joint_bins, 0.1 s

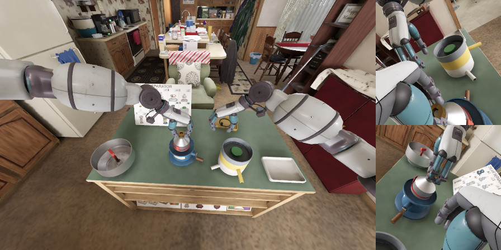R joints 70 52 -48 108 88 -72 -31, 649 -176 979, 0 0 -100, 26 97 0, 56, tips 21 20 153, 30 96 155, 6 96 154. L joints 124 43 -119 113 105 -32 -22, 612 35 974, 0 0 -100, -18 98 0, 25, tips 22 -35 153, 30 -80 154, 5 -82 154. Torso joints 491. Base. Head 0 45. Camera 190 0 1459, 71 0 -71, 0 -100 0

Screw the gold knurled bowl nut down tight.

128 128 128 128 128 128 128 120 128 128 128 128 128 128 128 128 128 127 128 130 127 131 126 123 22 128 128 128 128 128 128 128 128 128 128 128 128 128 128 128
